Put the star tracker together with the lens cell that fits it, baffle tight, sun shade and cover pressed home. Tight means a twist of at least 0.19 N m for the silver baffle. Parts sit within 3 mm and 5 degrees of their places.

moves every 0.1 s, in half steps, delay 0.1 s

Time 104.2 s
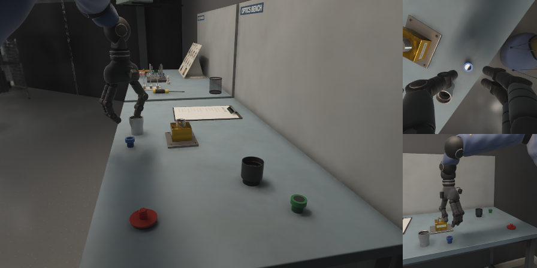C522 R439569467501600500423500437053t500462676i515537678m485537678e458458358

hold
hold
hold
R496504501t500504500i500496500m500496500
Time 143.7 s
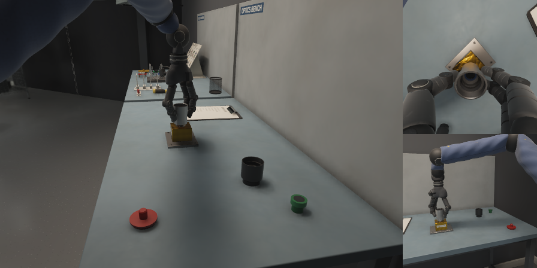C522 R484573483500600500551500586047t500465676i515534678m485533678e462466375

R498496500500400500500m500501500e476474510
R498496500500400500500m500501500
R498496500500402500500
R498496500500402500500
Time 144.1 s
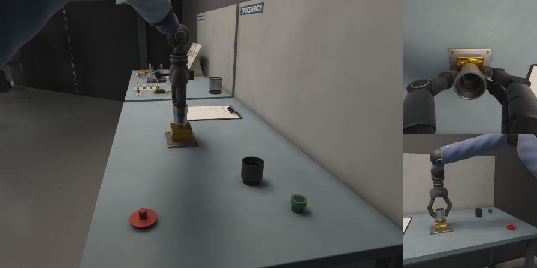C522 R484573483500600500478500597048t500464676i515535678m485534678e457460377

R498496500500400500500
R498496498500400500500e467472515
R498494500500398498500
R496494499500396498500
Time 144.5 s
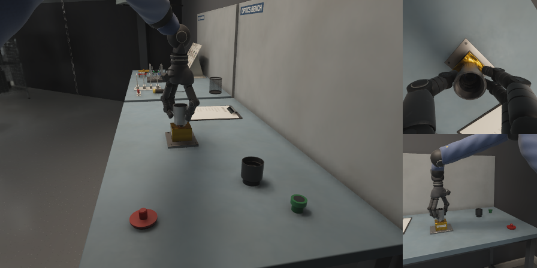C522 R484573483500600499416500555049t500464676i515535678m485535678e450454379

R496496497500400500500
R498498500500404500500
R498496500502406500500e482490513
R496496497500408500500e497500506
